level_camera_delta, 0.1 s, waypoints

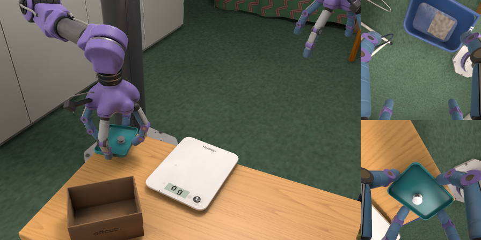R -163 628 748, 0 100 0, 20 0 98, 114, tips 0 -67 178, 55 0 178, 0 67 178, -50 0 178. L 446 446 981, 0 100 0, -77 0 -64, 195, tips 0 110 179, 110 0 179, 0 -110 179, -110 0 179. Camera 679, 1 60 80, 100 -1 0

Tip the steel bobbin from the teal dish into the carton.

R500492499500500499485t500513498i485500496m499482497r516500495 L500500500
